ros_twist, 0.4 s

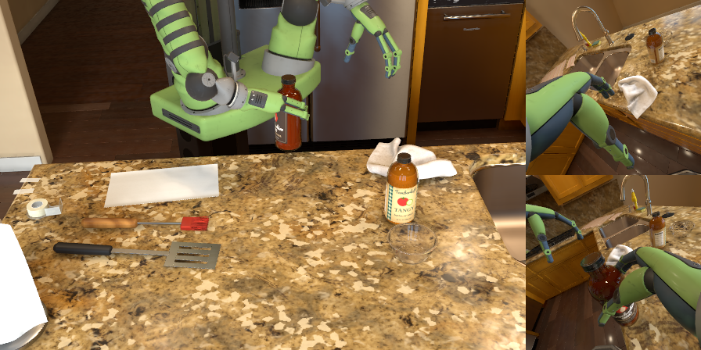R 437 -225 146, -18 77 -62, 97 23 0, 75, tips 14 -5 145, 23 83 145, 6 86 145. L 521 -8 211, 0 0 -100, -100 0 0, 118, tips 15 27 141, 23 -110 144, 6 -110 144. Camera 1410 -1212 878, -61 56 -56, 70 71 -6

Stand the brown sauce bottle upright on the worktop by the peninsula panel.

right_twist: {linear: {x: 0.027, y: -0.080, z: 0.023}, angular: {x: -0.01, y: 0.00, z: -0.18}}
right_gripper: {position: 0.059}
right_thumb: {thumb_x: 0.000, thumb_y: 0.000, thumb_z: 0.000}
right_index: {index_x: 0.000, index_y: 0.000, index_z: 0.000}
right_middle: {middle_x: 0.000, middle_y: 0.000, middle_z: 0.000}
left_twist: {linear: {x: 0.000, y: 0.000, z: 0.000}, angular: {x: 0.00, y: 0.00, z: 0.00}}
left_gripper: {position: 0.118}
left_thumb: {thumb_x: 0.000, thumb_y: 0.000, thumb_z: 0.000}
left_index: {index_x: 0.000, index_y: 0.000, index_z: 0.000}
left_middle: {middle_x: 0.000, middle_y: 0.000, middle_z: 0.000}
